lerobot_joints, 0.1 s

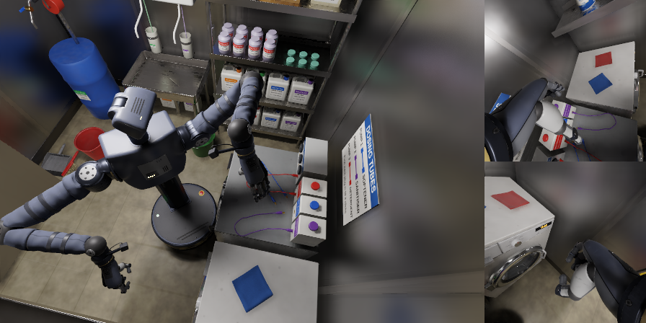R joints 81 83 -94 138 42 -64 93, 437 -287 184, 9 23 -97, 93 -36 0, 17, tips 17 24 106, 17 69 107, 6 44 74, -10 40 66, -22 39 59. L joints -7 128 43 110 113 -75 43, 443 269 524, 0 0 -100, -100 0 0, 96, tips 15 12 123, 20 -106 124, 4 -97 125, -13 -103 122, -28 -104 103. Torso joints 778. Base. Camera 712 50 1303, -41 28 -87, 51 86 4
{"right_j1.pos": 80.6, "right_j2.pos": 83.4, "right_j3.pos": -94.2, "right_j4.pos": 138.2, "right_j5.pos": 41.9, "right_j6.pos": -63.9, "right_j7.pos": 93.2, "right_grip.pos": 18, "right_thumb_x.pos": 17.3, "right_thumb_y.pos": 24.4, "right_thumb_z.pos": 106.2, "right_index_x.pos": 17.0, "right_index_y.pos": 68.9, "right_index_z.pos": 107.3, "right_middle_x.pos": 6.4, "right_middle_y.pos": 43.6, "right_middle_z.pos": 74.1, "right_ring_x.pos": -9.8, "right_ring_y.pos": 40.3, "right_ring_z.pos": 66.0, "right_little_x.pos": -21.7, "right_little_y.pos": 38.8, "right_little_z.pos": 59.2, "left_j1.pos": -6.7, "left_j2.pos": 127.7, "left_j3.pos": 43.0, "left_j4.pos": 110.0, "left_j5.pos": 113.0, "left_j6.pos": -75.0, "left_j7.pos": 43.3, "left_grip.pos": 100, "left_thumb_x.pos": 15.0, "left_thumb_y.pos": 12.0, "left_thumb_z.pos": 123.1, "left_index_x.pos": 20.0, "left_index_y.pos": -105.7, "left_index_z.pos": 124.2, "left_middle_x.pos": 4.0, "left_middle_y.pos": -97.2, "left_middle_z.pos": 125.1, "left_ring_x.pos": -12.5, "left_ring_y.pos": -102.6, "left_ring_z.pos": 122.1, "left_little_x.pos": -28.2, "left_little_y.pos": -103.5, "left_little_z.pos": 102.7, "t1.pos": 777.7, "forward.pos": 0.0, "left.pos": 0.0, "turn_left.pos": 0.0}

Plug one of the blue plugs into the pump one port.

{"right_j1.pos": 80.6, "right_j2.pos": 83.4, "right_j3.pos": -94.2, "right_j4.pos": 138.2, "right_j5.pos": 41.9, "right_j6.pos": -63.9, "right_j7.pos": 93.2, "right_grip.pos": 18, "right_thumb_x.pos": 17.2, "right_thumb_y.pos": 24.4, "right_thumb_z.pos": 106.2, "right_index_x.pos": 16.7, "right_index_y.pos": 69.4, "right_index_z.pos": 107.1, "right_middle_x.pos": 6.4, "right_middle_y.pos": 43.2, "right_middle_z.pos": 73.3, "right_ring_x.pos": -9.9, "right_ring_y.pos": 40.1, "right_ring_z.pos": 65.4, "right_little_x.pos": -21.1, "right_little_y.pos": 38.8, "right_little_z.pos": 58.9, "left_j1.pos": -6.7, "left_j2.pos": 127.7, "left_j3.pos": 43.0, "left_j4.pos": 110.0, "left_j5.pos": 113.0, "left_j6.pos": -75.0, "left_j7.pos": 43.3, "left_grip.pos": 76, "left_thumb_x.pos": 15.0, "left_thumb_y.pos": 12.0, "left_thumb_z.pos": 123.1, "left_index_x.pos": 15.0, "left_index_y.pos": -105.7, "left_index_z.pos": 124.2, "left_middle_x.pos": 6.0, "left_middle_y.pos": -44.2, "left_middle_z.pos": 85.1, "left_ring_x.pos": -10.5, "left_ring_y.pos": -39.6, "left_ring_z.pos": 83.1, "left_little_x.pos": -21.2, "left_little_y.pos": -43.5, "left_little_z.pos": 91.7, "t1.pos": 777.7, "forward.pos": 0.3, "left.pos": 0.0, "turn_left.pos": 0.0}
